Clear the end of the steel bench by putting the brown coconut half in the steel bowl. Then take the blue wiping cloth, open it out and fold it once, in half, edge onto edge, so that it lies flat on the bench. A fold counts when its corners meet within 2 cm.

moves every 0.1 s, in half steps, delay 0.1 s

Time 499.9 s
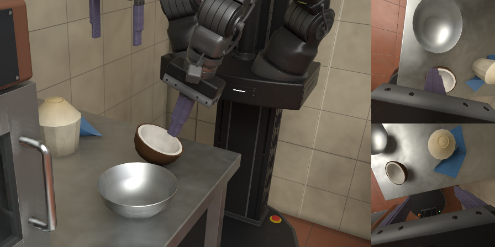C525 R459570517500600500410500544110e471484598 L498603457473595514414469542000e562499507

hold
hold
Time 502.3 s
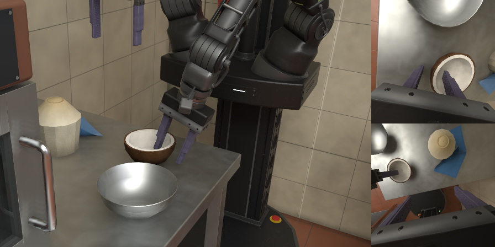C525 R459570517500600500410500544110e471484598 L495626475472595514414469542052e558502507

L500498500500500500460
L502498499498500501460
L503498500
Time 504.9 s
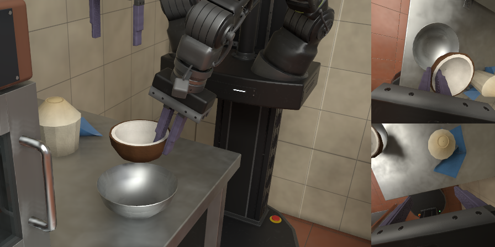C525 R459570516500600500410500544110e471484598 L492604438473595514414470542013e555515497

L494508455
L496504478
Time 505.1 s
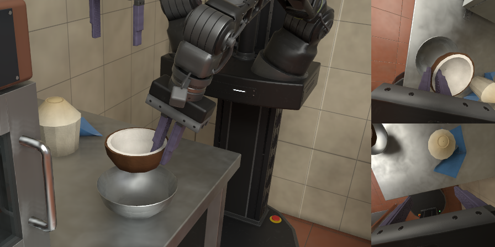C525 R459570516500600500410500544110e471484598 L492605430473595514414470542013e553524492

hold
hold
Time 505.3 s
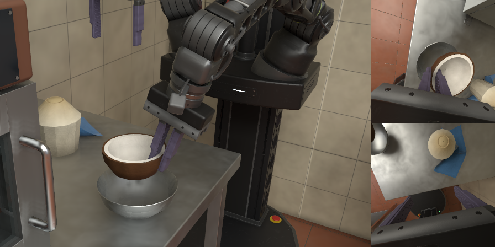C525 R459570516500600500410500544110e471484598 L491606427473595514414470542013e552529490

hold
L501520502
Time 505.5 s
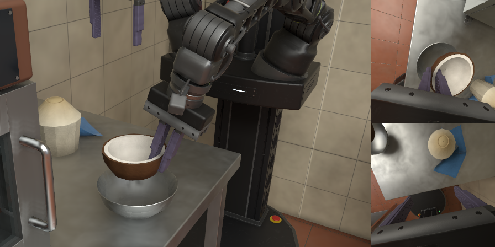C525 R459570517500600500410500544110e471484598 L491606427473595513414470542013e552528490

L501546502
L501554502501500502500
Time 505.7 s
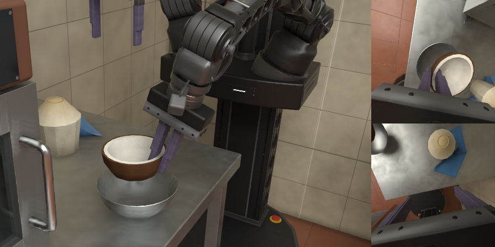C525 R459570517500600500410500544110e471484598 L491608427473595513414470542013e552529490

L501550502
L503540500
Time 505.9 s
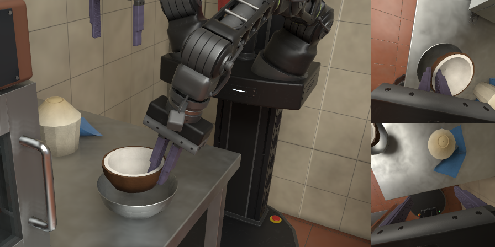C525 R459570516500600500410500544110e471484598 L491614427473595514414469542013e552532489

L501530502
L501524502
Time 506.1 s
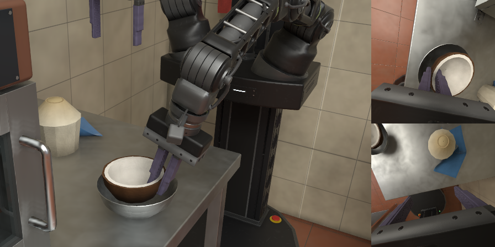C525 R459570516500600500410500544110e471484598 L491620427473595514414469542013e552534489

L502522503
L502512503
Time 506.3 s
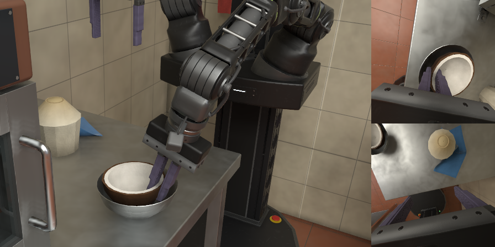C525 R459570516500600500410500544110e471484598 L491623427472595513414469542013e551536488

L501502502500500500516
L500498503
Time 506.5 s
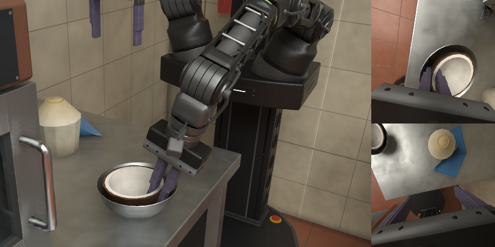C525 R459570516500600500410500544110e471484598 L491625427472595513415469542013e551536488

L498498504
L496498505
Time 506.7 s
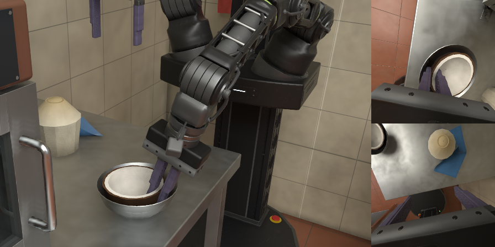C525 R459570517500600500410500544110e471484598 L491625427473595513414470542013e551536488

L498496504
L500496503
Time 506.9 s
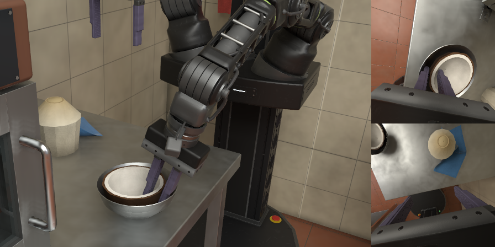C525 R459570516500600500410500544110e471484598 L490625427473595513414469542028e551536488

hold
hold
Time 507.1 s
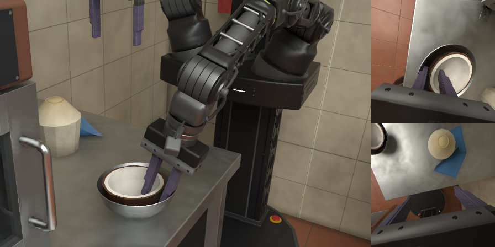C525 R459570517500600500410500544110e471484598 L490624427473595514414469542029e551536488

hold
hold
L501500502
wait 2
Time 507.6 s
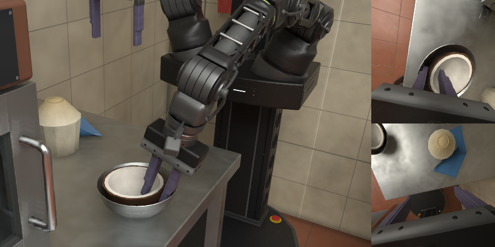C525 R459570517500600500410500544110e471484598 L490624427473595514414469542029e551537488

hold
R492514503500490500460 L507478500
R481530504500480500460 L515458497
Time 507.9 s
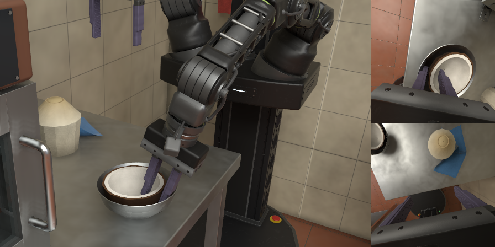C525 R459570517500600500410500544110e471484598 L490624427473595514414469542029e551537488

R468548504500468500460 L522444496
R459562505498458501460 L527438500
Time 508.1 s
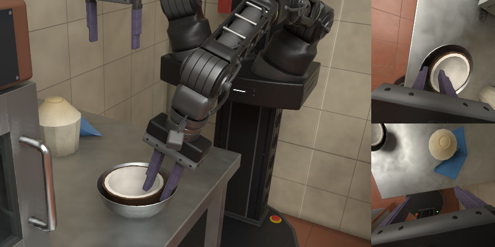C525 R457574517500600500407500537107e471484597 L492620427472595513414469542029e552534488

R452574508498454501460 L544442512e523436518
R449576508498450501460 L566452529
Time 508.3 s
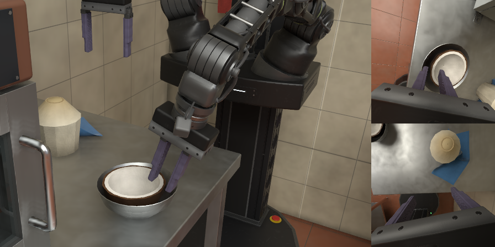C525 R452581517500600500402500521089e469484595 L494613426472595513414469542029e554529489

R446580507500448500460 L581462540
R445582506500446500500 L589470546
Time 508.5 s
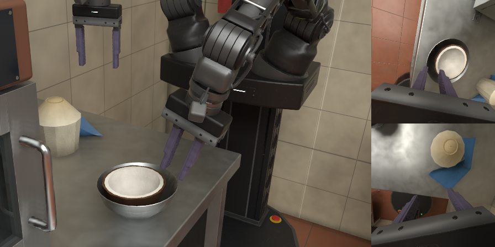C525 R446590518500600500400500502071e467486592 L501608429472595513414469542029e558519492

R443584507498444501500 L584482543499508498500
R446584507497446502500 L572490537498516497500
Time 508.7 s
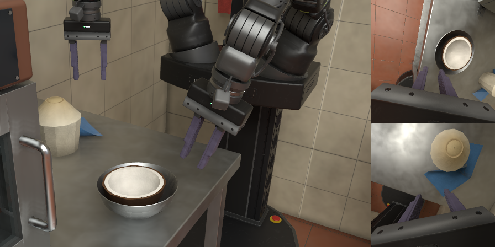C525 R440599518501600501402501482053e463488587 L511605434472595513414469542029e565509496

R455576506498454501500 L556496529495524496500
R465568503498462501500 L544500522494532495500
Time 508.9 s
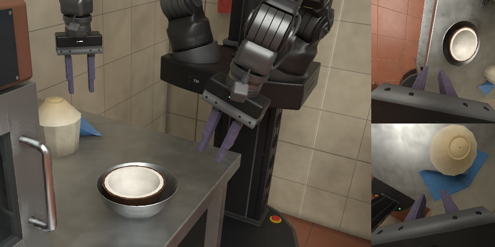C525 R434609519501600501408501461040e459491582 L518604438473595513417470547029e570504499

R480564503498478501500 L540502520494536495500
R490560503 L540504520494536495500
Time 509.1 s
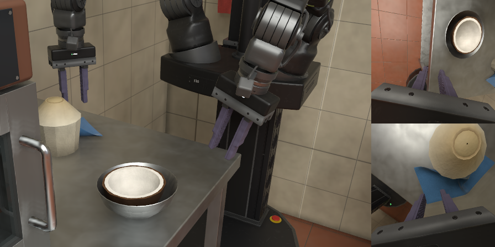C525 R430617519501600501415501448040e456494579 L523604441476596513423473557029e573502501

R496548501 L540504518492534496500
R500536500 L539504519492534496500
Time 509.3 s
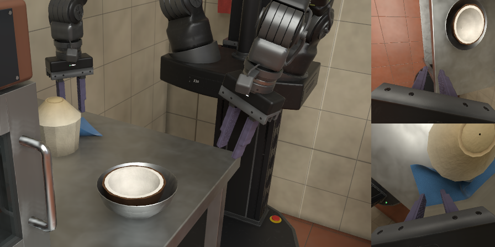C525 R428624520501600501416501445040e453497575 L527604443480597514431476568029e574500502

R501520502 L539504519492534496500
L539506519492534496500
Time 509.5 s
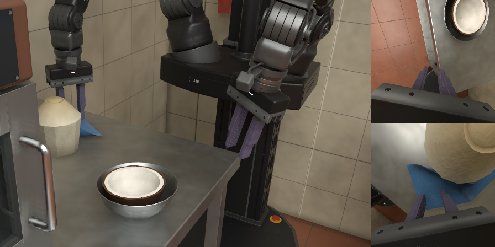C525 R428628519501600500416501445040e452499573 L532605445483598513440479578029e577499503

L540506518494534495500
L541506519492536493500
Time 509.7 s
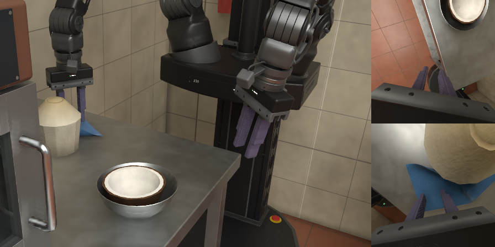C525 R428629520501600500416501446040e452499573 L536606447486598512451483585029e579497505

L539506519491536494500
L539504519492534496500
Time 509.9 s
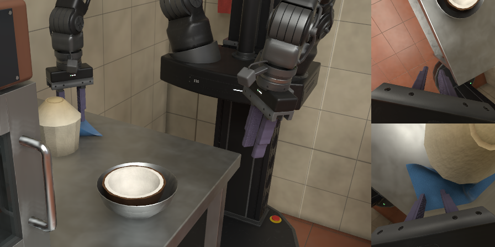C525 R428629520500600500416500446040e452499573 L540607449490599511463486592029e581496506

L540504518492534496500
L539506519492534496500
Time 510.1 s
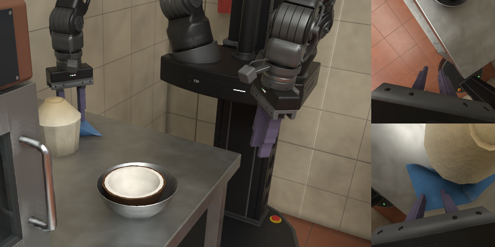C525 R428629520500600500416500446040e452499573 L544607451493599509475490596029e583494508

L537506517492534496500
L539506516492534496500
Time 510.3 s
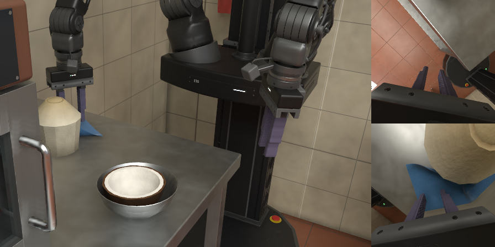C525 R428629520500600500416500446040e452499573 L549608453495600506488493599029e586493510

L537506517492532496500
L532504516494528495500
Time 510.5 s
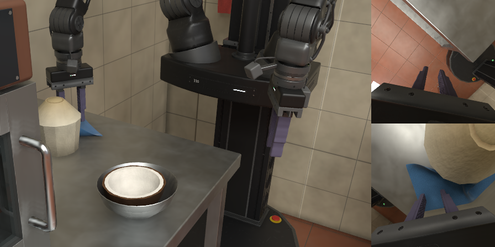C525 R428629520500600500416500446040e452499573 L553609454497600504502496600029e588491512

L524502512495520496500
L515502507497514500500
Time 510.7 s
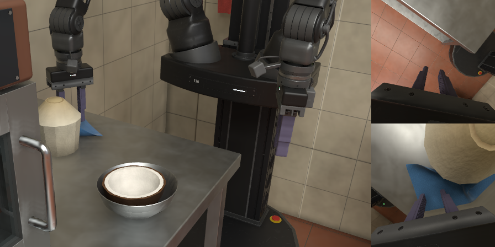C525 R428629520500600500416500446040e452499573 L556610456499600501513499599029e590490514

L508500504
hold
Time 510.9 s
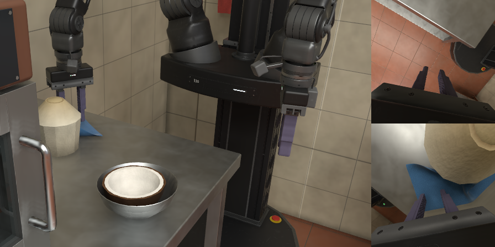C525 R428629520500600500416500446040e452499573 L558610457499600500519500598029e591490515

L501498502499500498500
hold
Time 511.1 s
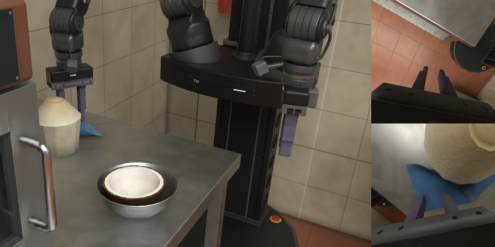C525 R428629519500600500416500446040e452499573 L558610457499600500519500598029e592490515

hold
hold
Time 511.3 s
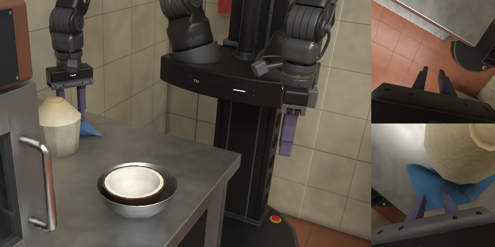C525 R428629519500600500416500446040e452499573 L558610457500600500519500598029e591489515

hold
R501498502
R501496502
hold
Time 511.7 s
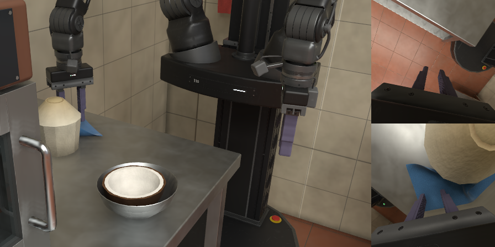C525 R428629520500600500416500446040e452499573 L558610457500600500519500598029e591489515

hold
hold
R501502502
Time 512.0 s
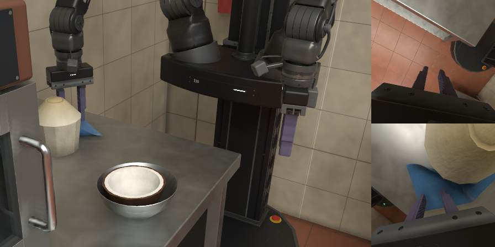C525 R428629520500600500416500446040e452499573 L558610457500600500519500598029e591490515

R501506502
R501510502
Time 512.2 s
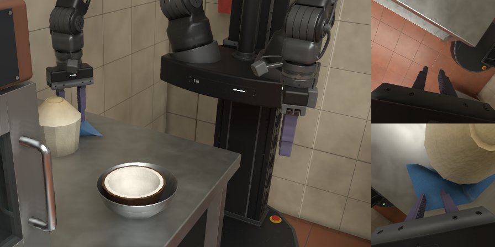C525 R428629520500600500416500446040e452499573 L558610457500600500519500598029e591490515

R501510502
R501510502
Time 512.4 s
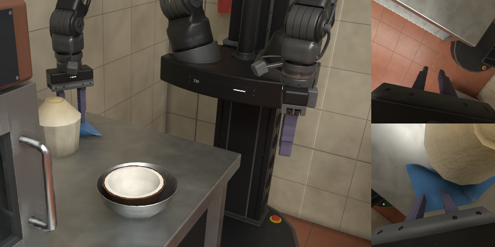C525 R428631520500600500416500446040e451500572 L558610457500600500519500598029e591490515

R501510502
R501510502
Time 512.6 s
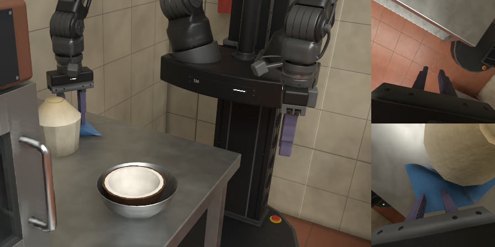C525 R428632520500600500416500446040e451500571 L558610457500600500519500598029e591490515

R501508502
R501508502
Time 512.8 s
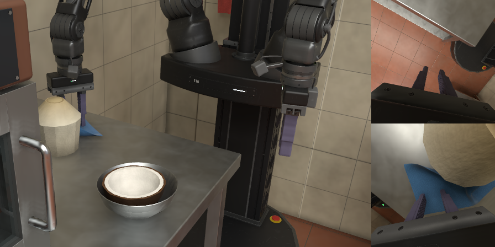C525 R428633519500600500416500446040e451501571 L558610457500600500519500598029e591489515

R501498502
hold
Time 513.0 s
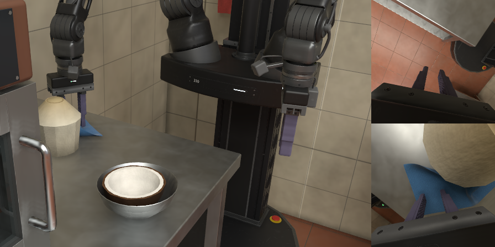C525 R428633520500600500416500446040e450501571 L558610457500600500519500598029e591489515

hold
hold
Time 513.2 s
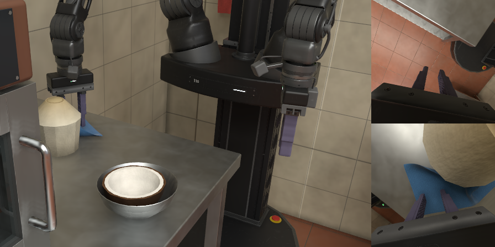C525 R428633519500600500416500446040e451501571 L558610457500600500519500598029e591490515

hold
hold
R501502502
hold
R501502502
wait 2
R508502501500508500500
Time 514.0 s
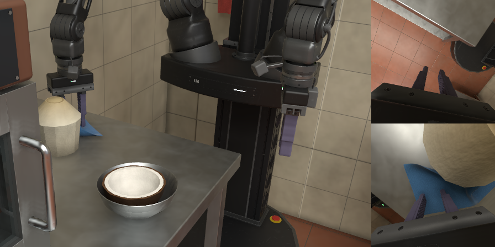C525 R428633519500600500416500446040e450501571 L558610457500600500519500598029e591489515

R518502501500516500500
R527502500500524500500
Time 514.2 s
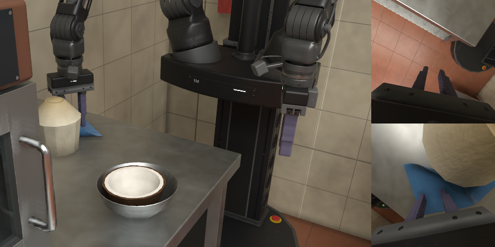C525 R429633519500600500415500448040e451501571 L558610457500600500519500598029e591490515

R532502499500532500500
R536502498500534500500
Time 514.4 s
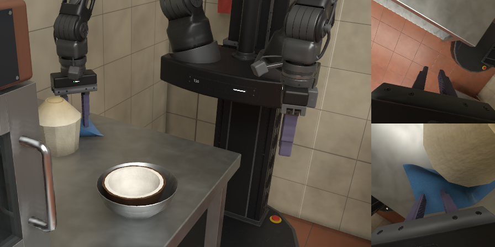C525 R431633519500600500411500455040e452500570 L558610457500600500519500598029e591490515

R540502498500534500500
R542502496500536500500
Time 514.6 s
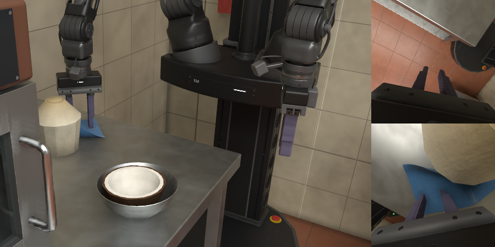C525 R435633519500600500405500467040e454499569 L558610457500600500519500598029e591490515

R545502494500536500500
R552502489500536500500
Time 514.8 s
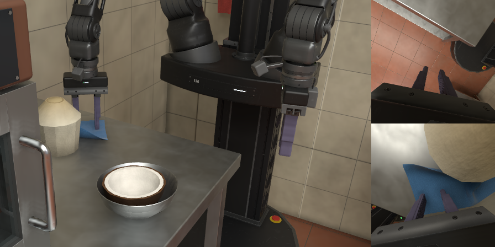C525 R439633518500600500402500480040e456498568 L558610457500600500519500598029e591490515

R558504487500536500500
R561502485500536500500
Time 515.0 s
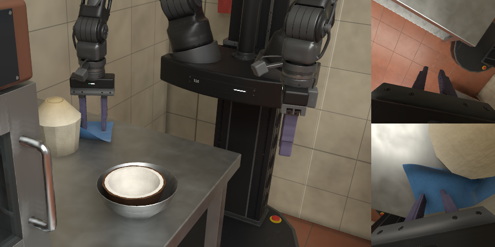C525 R445633517500600500400500494040e459497566 L558610457500600500519500598029e591490515

R565502484500536500500
R569504482500534500500
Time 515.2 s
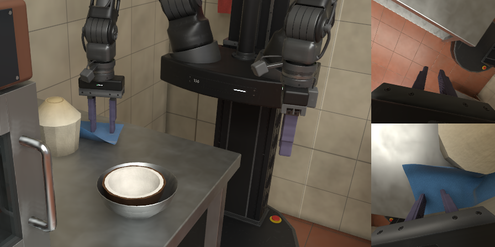C525 R451633515500600500400500508040e463496564 L558610457500600500519500598029e591490515

R571504478500534500500
R575502474500526500500
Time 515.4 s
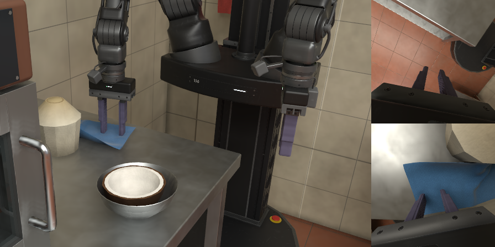C525 R458633513500600500402500521040e467495561 L558610457500600500519500598029e591490515

R580502471500518500500
R581504468500514500500
